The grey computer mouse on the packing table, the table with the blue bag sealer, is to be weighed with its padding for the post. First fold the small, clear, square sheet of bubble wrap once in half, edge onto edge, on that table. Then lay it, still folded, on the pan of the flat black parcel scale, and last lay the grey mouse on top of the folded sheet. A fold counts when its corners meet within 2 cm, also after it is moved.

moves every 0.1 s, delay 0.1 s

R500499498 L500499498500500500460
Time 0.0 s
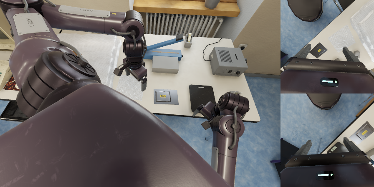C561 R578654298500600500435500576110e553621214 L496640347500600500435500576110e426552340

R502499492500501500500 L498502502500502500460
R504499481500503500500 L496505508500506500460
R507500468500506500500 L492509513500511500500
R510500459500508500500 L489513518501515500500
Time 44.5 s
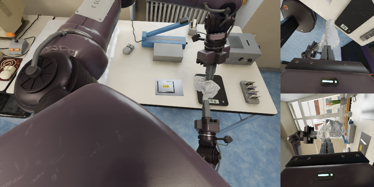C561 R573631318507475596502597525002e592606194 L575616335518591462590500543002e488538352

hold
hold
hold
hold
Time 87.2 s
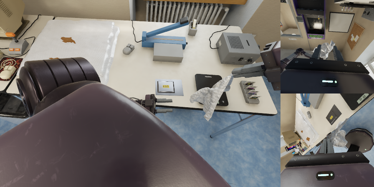C561 R575583317451579537560562448002e615539217 L541648319596474492507497600040e423604298

R501498497500482500500e492482516
R501497497500483499500e490476515
R501496497501485499500e489476514
R501497497501488500500e489480513
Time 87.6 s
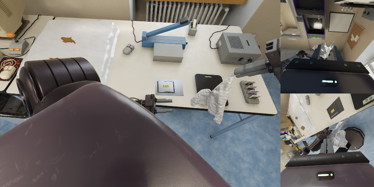C561 R576582316443579523571561466002e611530223 L541648319596474492507497600040e423604298

R501498497500491500500
R501499497500493500500
R500500498500496500500
hold
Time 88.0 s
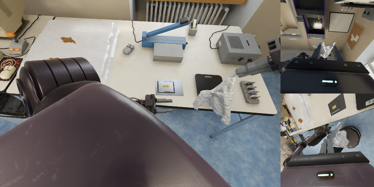C561 R576582316441579517574562474002e608526227 L541648319596474492507497600040e423604298

R500499498
hold
hold
hold
hold
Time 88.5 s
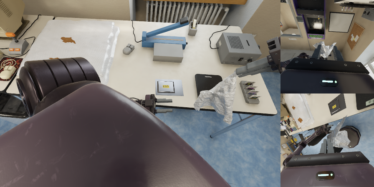C561 R576581316441579517574562474002e608526227 L541648319596474492508497600040e423604298

hold
Le502504493
hold
R499499497500504500500 L501500498500498499500
R498499497500508500500 L503500497500497497500
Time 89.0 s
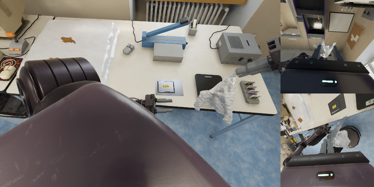C561 R576581316441579518574561472002e609527226 L541648319596473493506497600040e424606295

R497500496501512500500 L505500496500495494500
R497499496501516500500 L507500497499493493500
R497498496500517500500 L507500497498493493500
R497498496500517500500 L506500497499493492500
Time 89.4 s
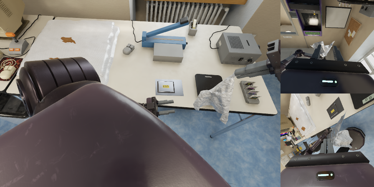C561 R575581315447579531566561456002e614533218 L544648318593464502497498600040e429610289

R496498496500518500500 L506501497499493492500
R497499496501518501500 L507501497499493492500
R497499496501517501500 L506501497499493492500
R497498496500517500500 L506501496499493493500
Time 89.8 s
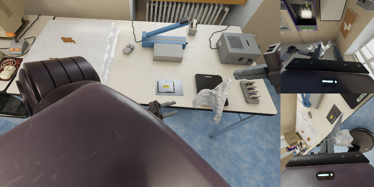C561 R574581314457578545551562441002e617538209 L547649317587452513486501599040e436616283

R497499496500517500500e501499490 L506500497498493493500
R497499496500517500500e501499491 L505500498498493492500
R497499496500517500500 L506499498499493492500
R497499496500517500500 L506498499499493493500
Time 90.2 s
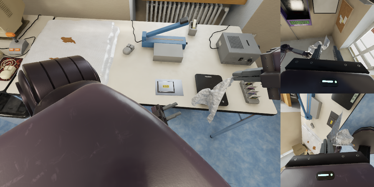C561 R573580313469578554536562430002e617538206 L549649317580444522477505597040e443619278

R496499496500517500500 L506496499499493493500
R496499497500518500500 L506495500499493492500
R496499497500518500500 L506495500499494492500
R496500497499517500500 L506494500498494492500
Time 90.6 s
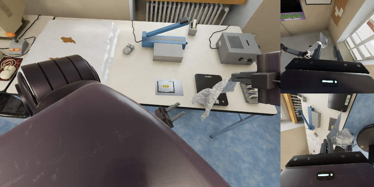C561 R572580312484578560516562423002e617537206 L552648317570436531467509594040e452621273

R495499497500517500500 L505495500498493493500
R496499496500517500500 L506495500499493493500
R496499496500517500500 L506495499499493492500
R496499496500517500500e492480515 L505495499499493492500
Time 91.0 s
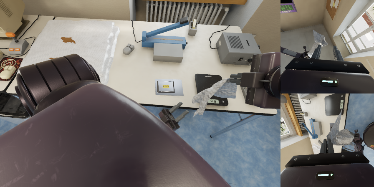C561 R570580310502578562492562422002e616533212 L556645317557428540458516589040e464623268

R496500496499516500500e490473514 L504495499499494493500
R496500496499513500500e489475512 L504496500499495494500
R497499497500510500500e490480509 L503497500499496496500
R498499498500507500500 L502497499499497497500
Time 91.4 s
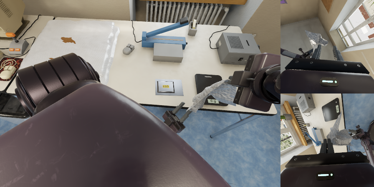C561 R569580309515578560477562425002e611523217 L558644317547424545453521586040e472623266

R498499498500504500500e496493504
hold
hold
hold
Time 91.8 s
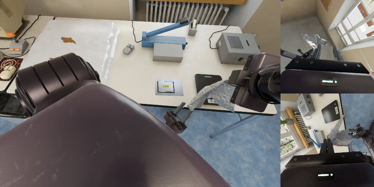C561 R569580308517578560474562426002e610521218 L558644317545423546452522585040e474623266

hold
hold
R499500500
R498500500
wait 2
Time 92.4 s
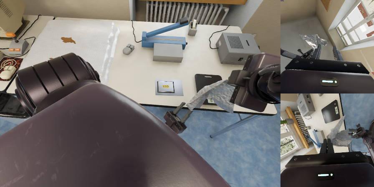C561 R568581309517578560474562426002e610521218 L558644317545423546452522585040e473623266

hold
L502494502500500500485
R499499500 L506488505
L508485506
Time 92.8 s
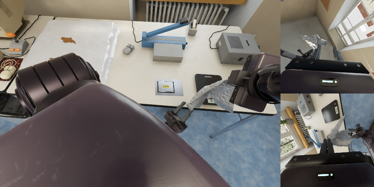C561 R568581309517578560474562426002e610521218 L559642318545423546452522585040e473623266

L508484506
L507486506
L505490504
L502495501
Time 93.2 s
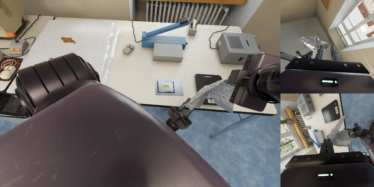C561 R568580309517578560474562426002e610521218 L563636321545423546452522585025e473622265

hold
hold
L499499500500500500475
hold
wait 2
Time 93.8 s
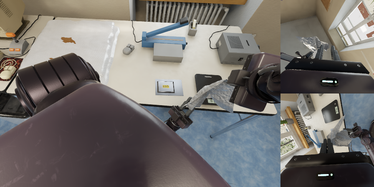C561 R568580309517578560474562426002e610521218 L563635321545424546452522585024e472622265

hold
hold
hold
hold
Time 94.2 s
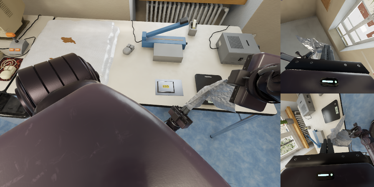C561 R568580309517578560474562426002e610521218 L563635321545424546452522585001e472622265

hold
hold
hold
hold
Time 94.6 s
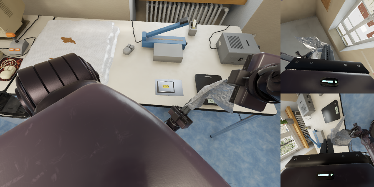C561 R568580309517578560474562426002e610521218 L563635321545424546452522585001e472622265

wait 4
R499498499
R499496498e498494497
R500495498e497490495
R499494498e497490495
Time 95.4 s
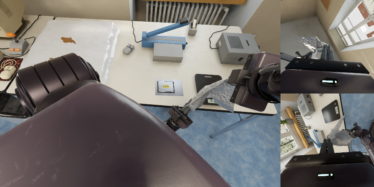C561 R569580308517578560474562426002e609518217 L563635321545424546452522585001e472622265

R499494498e498493496
R500495498e499497497
R500495499e499497497
R500494499e498494496
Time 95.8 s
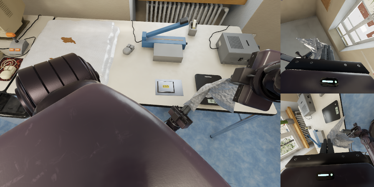C561 R569577308517578560474562426002e608515215 L563635321545424546452522585001e472622265

R499494498e497492496
R499494498e497492495
R499494498e497493496
R499495498
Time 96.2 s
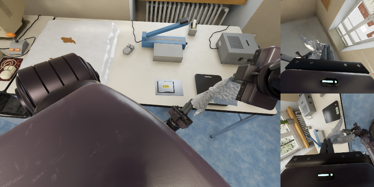C561 R569575308517578560474562426002e607512213 L563635321545423546452522585001e472622265

R499496499
hold
hold
hold
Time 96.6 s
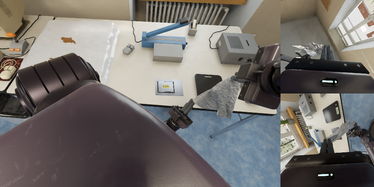C561 R569574307517578560474562426002e606511213 L563635321545424546452522585001e472622265

R499499499
hold
hold
hold
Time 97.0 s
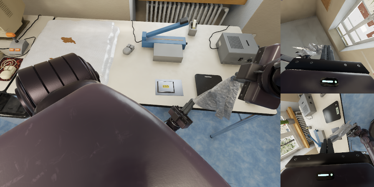C561 R569574307517578560474562426002e607511213 L563635321545424546452522585001e473622265

hold
hold
hold
hold
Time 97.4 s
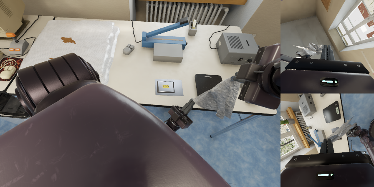C561 R569574307517578560474562426002e607511213 L563635321545424546452522585001e472622265

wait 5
R496499503 L501500500
R492499508 L502500501
R488500512 L503500502
R485501515 L505500503e507502508
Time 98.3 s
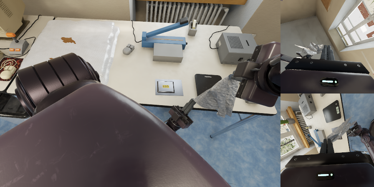C561 R567574310517578560474562426002e605511218 L564636321545424546452522585001e474623266

R485501516 L505500503
R485501516 L505500502
R485501516 L506500501
R485500515 L505500502
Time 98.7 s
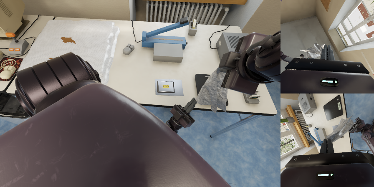C561 R562575316517579559474562426002e601510224 L566636322545424546452522585001e476623268

R487500513 L504500502
R489500511e490497512 L504500501
R492500508 L503500501
R494499505 L502500500
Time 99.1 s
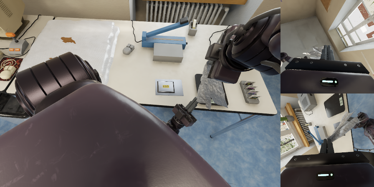C561 R556575323517579559474562426002e595509232 L569636323545423546452522585001e479623270

R497499502
hold
hold
hold
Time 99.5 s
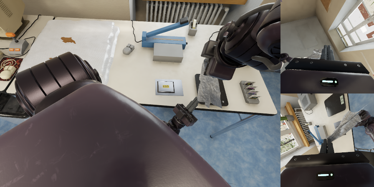C561 R555575324517579559474562426002e595509233 L569636324545423546452522585001e479623270

hold
hold
hold
hold
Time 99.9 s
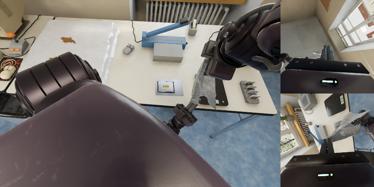C561 R555575324517578560474562426002e595509233 L569636324545423546452522585001e479623270

hold
hold
hold
hold
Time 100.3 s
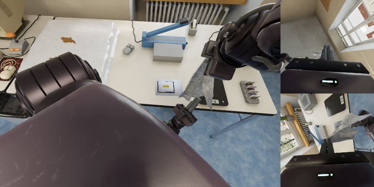C561 R555575324517578560474562426002e595509233 L569636324545424546452522585001e479623270

hold
hold
L500499499500500500529
hold
hold
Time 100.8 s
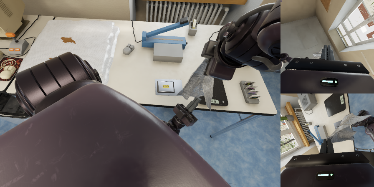C561 R555575324517578560474562426002e595509233 L569636324545424546452522585003e479623270

hold
hold
hold
L499499500500500500510
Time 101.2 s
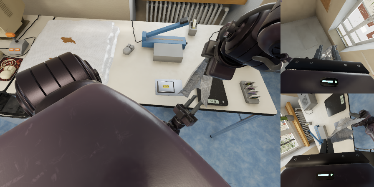C561 R555575324517578560474562426002e595509233 L569636324545424546452522585030e479623270

L496504498500500501500
R500499498 L492513495500501503500
R501498498 L486518492500503507500
R502499498 L479519489499504510500
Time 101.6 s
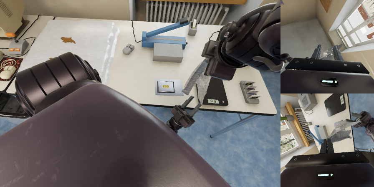C561 R555575324517578560474562426002e595509233 L566641322551427545453520586040e475623270

R503500498 L472512489499504512500
R505503498 L467502490499505514500
R507504498 L464495490498506515500
R508504499 L464494490498506516500
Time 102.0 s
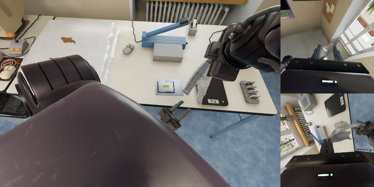C561 R557576324517578560474562426002e596509232 L554644318566438543455514588040e459621264

R508505499 L467491490499506516500
R508506498 L471487490499506515500
R508506498 L479480490499506515500
R509507498 L486474490499505515500
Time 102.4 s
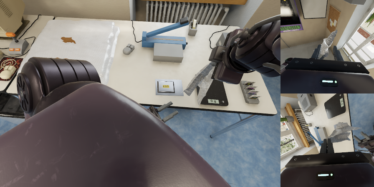C561 R561579324517578560474562426002e600512230 L540638313585461537462505592040e431607254

R508508498 L490472491499505514500
R507507497 L492475493499505512500
R505505498 L494481494499504509500
R504503499 L495486496499502507500
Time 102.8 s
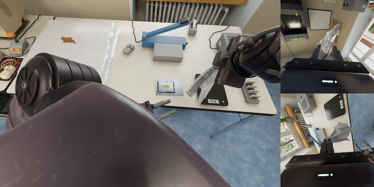C561 R565582324517578560474562426002e602514229 L536628310593479531469501595040e420595251

R502502499 L497491497500501504500
R501500498
hold
hold
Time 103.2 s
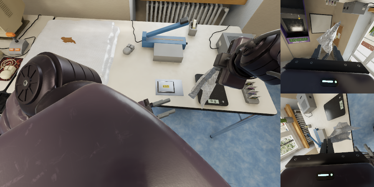C561 R565583323517578560474562426002e602514229 L536626310594483530469500595040e418593250

hold
hold
hold
R500499498
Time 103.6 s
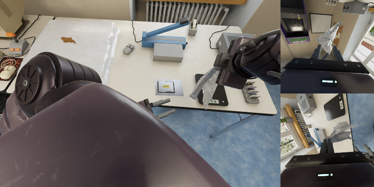C561 R565583323517578560474562426002e602514229 L536626310594482530469500595040e418593250

hold
hold
L500499499500500500488
L505497501499497500500
L511495503499494500500
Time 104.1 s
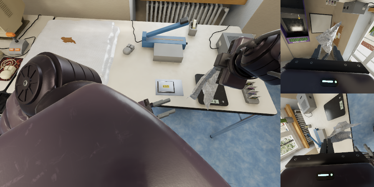C561 R566583323517578560474562426002e602514228 L537625310593482532468501595040e419593249

L516495505499492500500
L520494506498490499500
L522493507499491499500
L521494508500495500500
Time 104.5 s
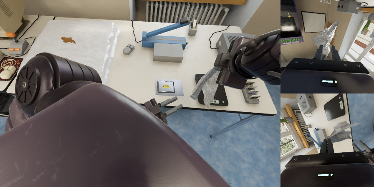C561 R566583323517578560474562426002e602514229 L545623313588482544455503589028e427598243

L518496508
L514497507
L511497505
L508497503
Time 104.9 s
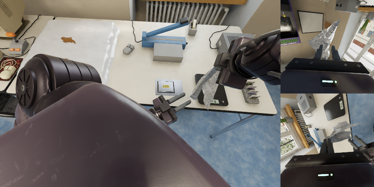C561 R565583323517578560474562426002e602514228 L552621317587482546454503589028e432603245

hold
hold
L499499499500499500472
hold
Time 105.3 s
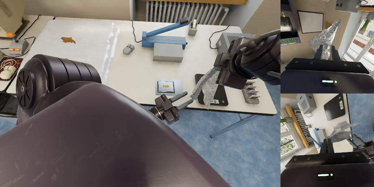C561 R565583323517578560474562426002e602514228 L553621317587482546454503589028e433604245

hold
hold
hold
hold
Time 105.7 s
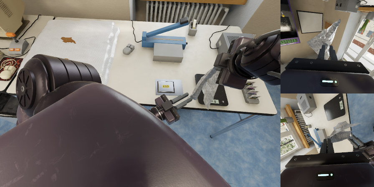C561 R565583323517578560474562426002e602514228 L553621317587483546453503588002e433603245

hold
hold
hold
hold
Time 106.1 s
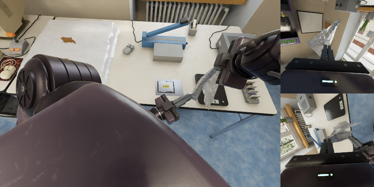C561 R565583323517578560474562426002e602514228 L553621317587482546453503588002e433603245

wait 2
Le491502514
L500500499e482504529
Le481504536
Le484503537
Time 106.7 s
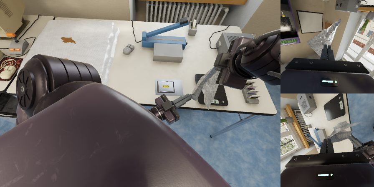C561 R565583323517578560474562426002e602514229 L553621317587482546454503589002e427604255

Le487503538
Le490502538
Le493502539
Le496501539
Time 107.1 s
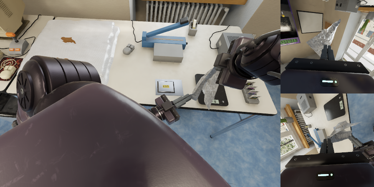C561 R565583323517578560474562426002e602514228 L553621317587483546454503589002e422605272

Le499501539
Le501501538
Le504500537
Le507499536
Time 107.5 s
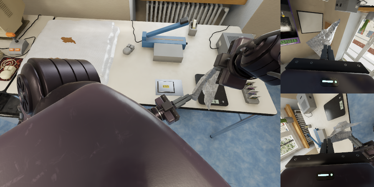C561 R565583323517578560474562426002e602514228 L553621317587483546454503589002e422605289

Le509499535
Le511499534
L500499498500500500500e512498532
Le514498530
